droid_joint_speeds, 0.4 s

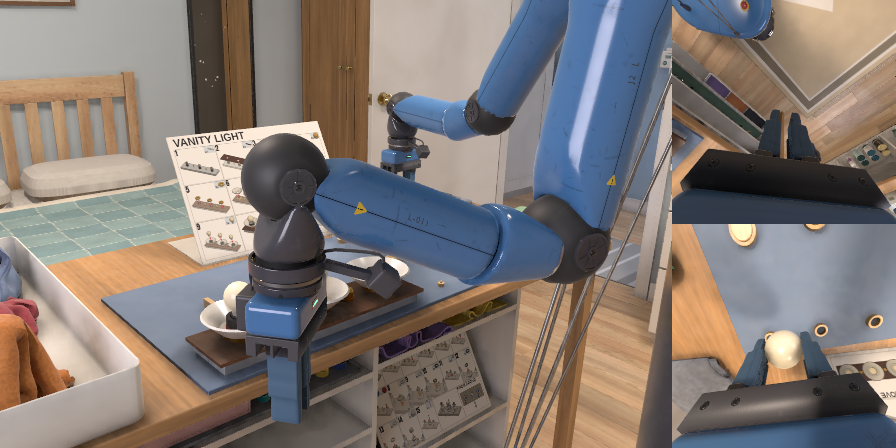R joints 49 27 64 0 -91 -14, 415 -607 896, 0 0 -100, 59 81 0, 46. L joints 35 2 112 0 -114 -35, 370 420 967, 0 0 -100, 0 100 0, 14. Torso joints 788. Base. Camera 199 927 1319, 23 -92 -31, -97 -24 0

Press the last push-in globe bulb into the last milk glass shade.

[-0.39, -0.56, 0.91, 0.00, -0.36, 0.39, 0.62, 0.00, 0.00, 0.01, 0.00, 0.00, 0.00, 0.85, 0.000, 0.000, 0.000, 0.000]
